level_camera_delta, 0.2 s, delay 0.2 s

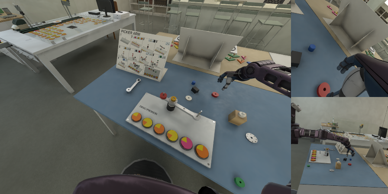R 459 407 428, 0 100 0, 19 0 98, 54, tips 13 6 105, 20 72 105, 5 72 105, -9 34 55, -18 33 50. Base. Camera 512, 0 78 63, 100 0 0

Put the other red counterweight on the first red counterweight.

R515546503500500499501t500500500i500500500m500500500r500500500l500500500 B500500500
